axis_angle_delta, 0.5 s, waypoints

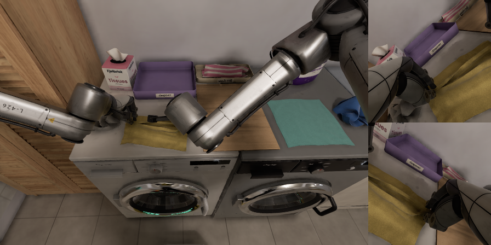R 541 -3 55, 5 -1 -100, 99 -15 6, 0, tips 18 45 132, 24 60 135, 7 59 134, -11 55 132. L 572 198 54, 4 0 -100, -99 17 -4, 0, tips 18 -47 132, 25 -61 135, 6 -60 135, -11 -56 131. Base. Head 0 49. Camera 134 2 548, 66 0 -76, 0 -100 0

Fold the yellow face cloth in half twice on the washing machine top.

right position: 0.3 0.0 2.5; rotation: 0.14 0.65 0.75 1.7; thumb: 0.1 1.2 -0.5; index: -0.1 -0.9 -0.3; middle: 0.0 -0.5 -0.2; ring: 0.0 0.1 0.0
left position: -0.2 0.0 2.3; rotation: -0.07 0.42 0.90 1.4; thumb: 0.1 -1.2 -0.5; index: -0.2 1.1 -0.4; middle: 0.0 0.5 -0.2; ring: 0.0 0.0 0.0
base: 0.0 0.0 0.0
